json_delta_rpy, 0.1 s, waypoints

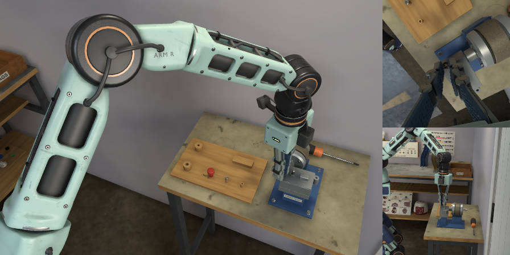R 410 -412 116, 0 -2 -100, 82 -57 1, 13. Base. Camera -95 -310 773, 69 15 -71, 14 -99 -8

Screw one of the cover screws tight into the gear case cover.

{"arm": {"position": {"x": -0.5, "y": -0.4, "z": 1.1}, "rotation": {"roll": 0.1, "pitch": 0.4, "yaw": 27.2}}, "base": {"forward": -0.4, "left": 0.3, "turn_left": 0.0}}
